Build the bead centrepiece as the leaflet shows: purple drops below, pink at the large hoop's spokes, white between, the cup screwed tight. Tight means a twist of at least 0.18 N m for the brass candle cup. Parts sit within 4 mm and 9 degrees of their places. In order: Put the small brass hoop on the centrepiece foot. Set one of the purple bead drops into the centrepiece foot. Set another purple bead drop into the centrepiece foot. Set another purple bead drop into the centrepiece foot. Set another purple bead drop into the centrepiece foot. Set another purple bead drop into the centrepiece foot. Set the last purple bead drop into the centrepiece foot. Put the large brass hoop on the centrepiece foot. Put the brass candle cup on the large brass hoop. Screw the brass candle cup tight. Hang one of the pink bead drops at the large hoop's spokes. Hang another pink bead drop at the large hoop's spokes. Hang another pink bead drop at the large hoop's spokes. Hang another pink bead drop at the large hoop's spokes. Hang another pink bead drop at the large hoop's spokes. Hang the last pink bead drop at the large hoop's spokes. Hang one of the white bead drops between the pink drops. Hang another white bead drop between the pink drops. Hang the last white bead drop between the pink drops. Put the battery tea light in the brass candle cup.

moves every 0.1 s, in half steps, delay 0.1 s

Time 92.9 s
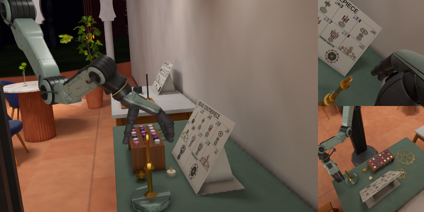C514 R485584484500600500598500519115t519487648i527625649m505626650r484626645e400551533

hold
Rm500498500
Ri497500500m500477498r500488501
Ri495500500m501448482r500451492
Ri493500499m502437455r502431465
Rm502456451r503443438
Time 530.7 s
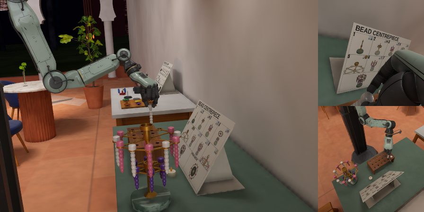C514 R484584611503600499582497443007t520538648i521576649m509554578r487551569e378551593

R492442434
R490448427
R488454423
R486460423
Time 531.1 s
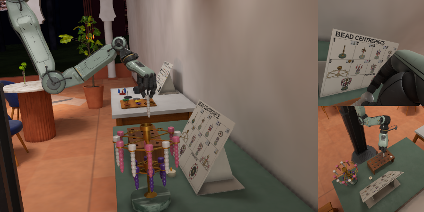C514 R482571597503600499582497443007t520538648i521576649m509554578r487551569e378551589

R488464423
R490466421
R489468417
R489472415
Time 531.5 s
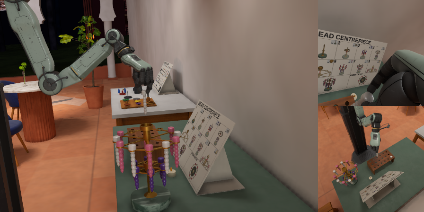C514 R479562580503600499582497443007t520538648i521576649m509554578r487551569e377551585

R489476417
R487480417
R487482415
R486484413
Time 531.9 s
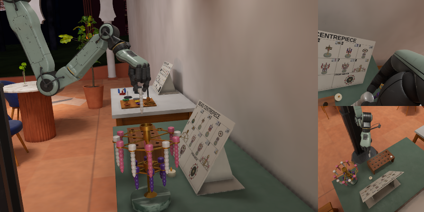C514 R477557561503600499582497443007t520538648i521576649m509554578r487551569e378551580

R486486411
R486488411
R484492411
R484498413
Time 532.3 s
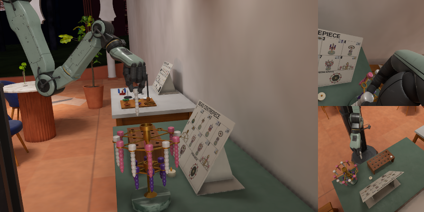C514 R473554541503600499582498443007t520538648i521576649m509554578r487551569e380550574

R487502415
R488512425
R489520441
R493522467
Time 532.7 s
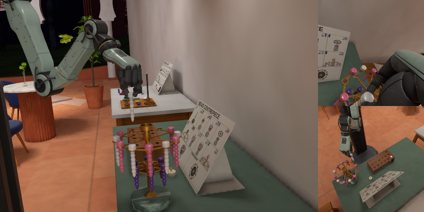C514 R470555522503600500582498443007t520538648i521576649m509554578r487551569e380549568

R496520488
R500512498
R500504500
hold
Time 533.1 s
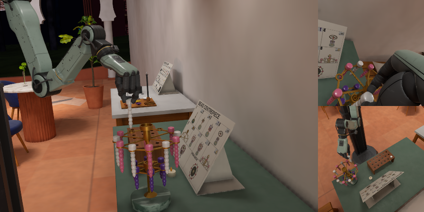C514 R469559517503600499582497443007t520538648i521576649m509554578r487551569e378550567

hold
R499502504
R499508506
R499516504
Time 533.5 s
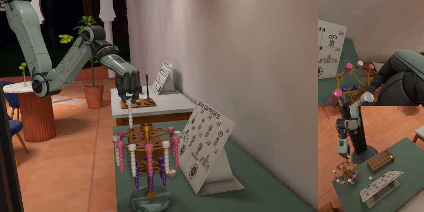C514 R469559518503600499582497443007t520538648i521576649m509554578r487551569e378550568

R498526502
R498534502
R500538500
R500538500
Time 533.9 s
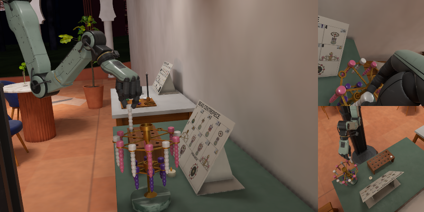C514 R469565518503600499582497443007t520538648i521576649m509554578r487551569e375551570

R498538502
R498540502
R498540500
R500538500
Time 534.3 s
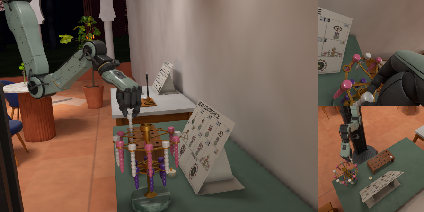C514 R469573519502600499582497443007t520538648i521576649m509554578r487551569e372552572

R500536502
R500534502
R498528502
R498518500
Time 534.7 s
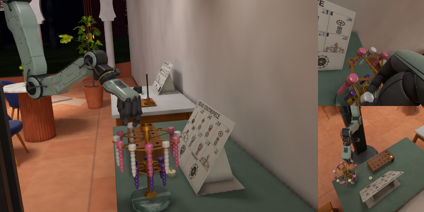C514 R469582519502600499582497443007t520538648i521576649m509554578r487551569e369552573

R500510500
hold
hold
hold
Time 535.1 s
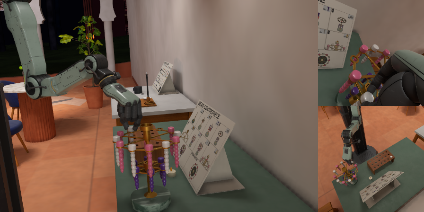C514 R469585519503600499582497443007t519539648i521576649m509554578r487551569e368553574

R500500500t501502500i500498500
Rt500499500i500499500
Ri500501500
hold
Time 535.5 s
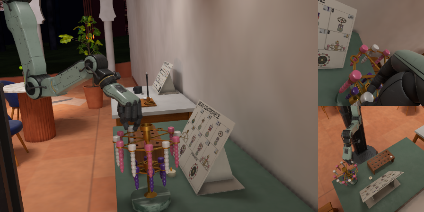C514 R469585519503600499582497443008t520538648i521577650m509554578r487551569e368553574

Rt500499500i500501500
Ri500501500
Rt500495500i499505500m500500501r500500501
Rt500493500i499506500m500498504r500498505
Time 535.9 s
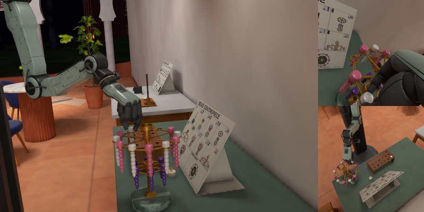C514 R469585519503600499582497443010t519536648i521578650m509554578r487551569e368553574

Rt500493500m500498505r500498507
Rm499499508r500499507
Rm499501507r500500505
Rm500501505r500500503
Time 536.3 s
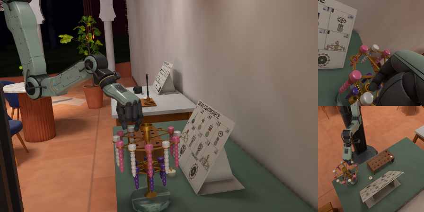C514 R469585519503600499582497443019t519529648i520584650m508551585r487549577e368553574

Rr500500502
Rm500500502
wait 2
R500490500
R500480500
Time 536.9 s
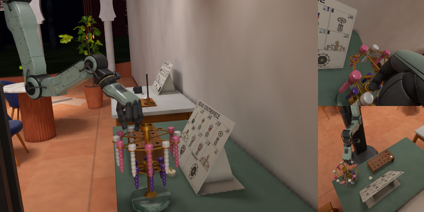C514 R469585519503600499582497443020t519529648i520584650m508552589r487549579e368553574

R501462506
R502450514
R506460540
R510480565
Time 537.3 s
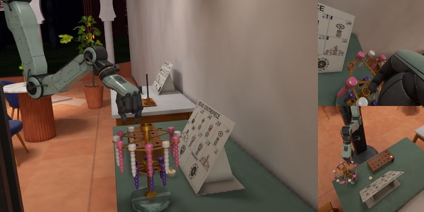C514 R469576521503600499582497443020t519529648i520584650m508552589r487549579e370552573

R510498577
R511506583
R511512583
R511514581
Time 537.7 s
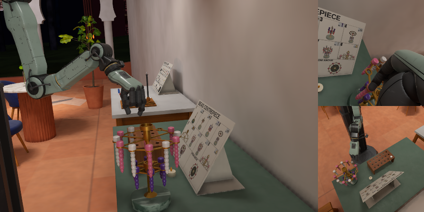C514 R472575539503600498582497443020t519529648i520584650m508552589r487549579e368553577

R511514581
R511516583
R509518584
R511516583
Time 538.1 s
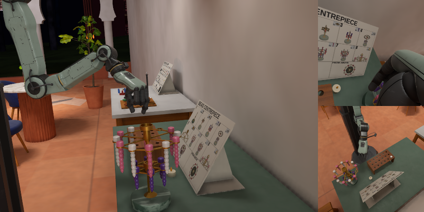C514 R474579557503600498582497443020t519529648i520584650m508552589r487549579e365553581

R511516583
R513518581
R510520579
R508522580
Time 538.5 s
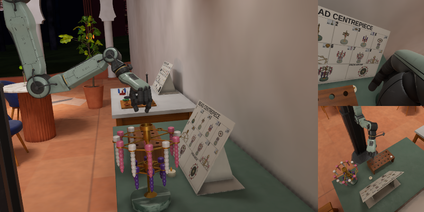C514 R477583576503600498582497443020t519529648i520584650m508552589r487549579e365553583

R511524581
R511524581
R510526579
R510530577
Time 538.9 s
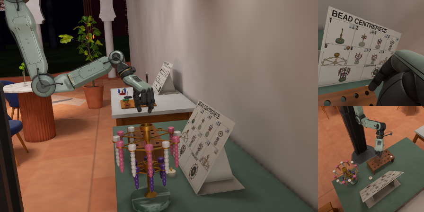C514 R479588594503600498582497443020t519529648i520584650m508552589r487549579e368553586

R510534575
R512536573
R512540573
R509542571
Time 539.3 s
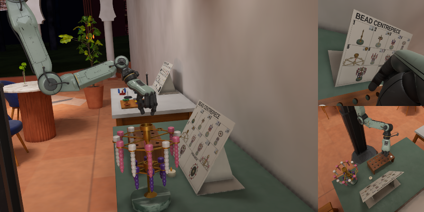C514 R481596611503600498582497443020t519529648i520584650m508552589r487549579e373552591

R508548564
R506554554
R501558534
R500554514
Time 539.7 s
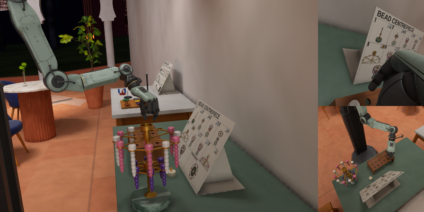C514 R483608624502600498582497443020t519529648i520584650m508552589r487549579e378550596

R498540502
R498524500
hold
R500502500
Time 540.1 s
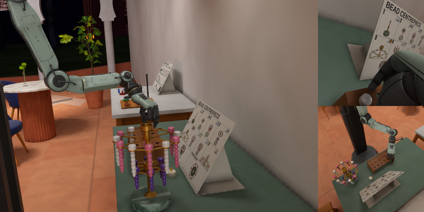C514 R483616625503600499582497443020t519529648i520584650m508552589r487549579e379550597

hold
R500500498
hold
hold
hold
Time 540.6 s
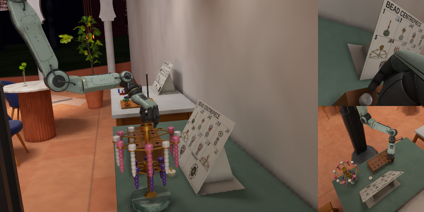C514 R483616625503600499582497443020t519529648i520584650m508552589r487549579e379550597

R500500498
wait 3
R500502502
R500504502t500504500i500496500m500500498r500500499
R500504502t500500501i500500501m500501500r500500501
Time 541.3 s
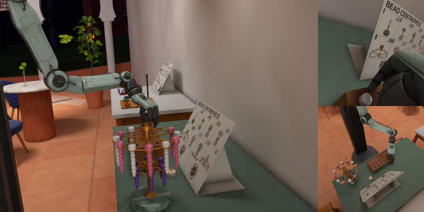C514 R483616625503600499582497443020t519529648i520584650m508552589r487549579e379550597

R500506502t500500501i500499500r500500501
Rt500499500
R498504500m500500501
Rt501501500i500498500
Rt500504500i500496500
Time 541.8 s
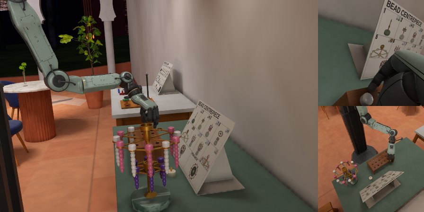C514 R483616625503600499582497443018t519531648i520583650m508553589r487549580e379550597

Ri500496500
Rt500504500i500495500
Rt500504500i500496500
Rt501505500i501495500
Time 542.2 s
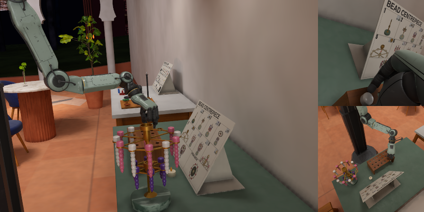C514 R482616625503600499582497443013t519533649i520579650m508552589r487549580e379550597

Rt501505500i501495500
Rt501506500i501495500
Rt501502500i500499500
Rt500505498i500496498m500500499r500500498
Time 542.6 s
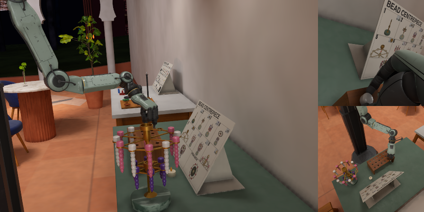C514 R482616625503600499582497443009t519535649i521574651m508552590r487549580e379550597

Rt501507498i501494498m500499496r500500496
hold
Rt501508498m500500496r500500496
Rm500500496r500500497
